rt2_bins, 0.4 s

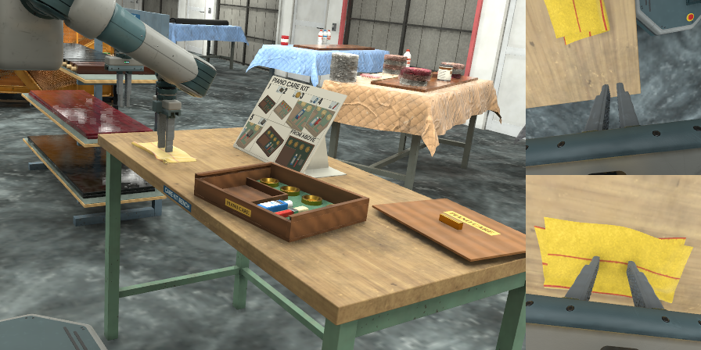R 529 126 20, 1 0 -100, 0 -100 0, 50. L 468 359 128, 0 1 -100, -100 1 0, 13. Base. Camera -317 -1676 526, 55 79 -28, 83 -55 9

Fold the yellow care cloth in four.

0 127 128 125 128 128 128 155 128 128 128 128 128 128 228 128 128 128
